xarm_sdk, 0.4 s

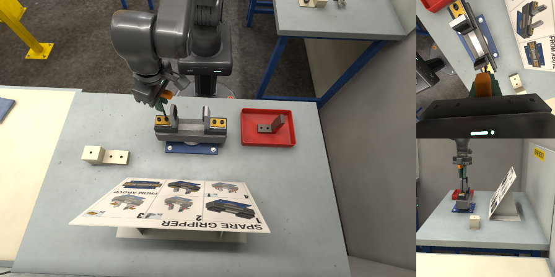R 520 -119 233, 0 0 -100, 93 -37 0, 17. Camera 830 10 719, -39 1 -92, -1 100 2
arm.set_servo_cartesian([519.7, -119.4, 232.9, 179.9, 0.1, 68.2])
arm.set_gripper_position(131)

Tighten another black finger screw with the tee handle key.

arm.set_servo_cartesian([518.2, -120.7, 233.1, 180.1, 0.0, 122.7])
arm.set_gripper_position(2)
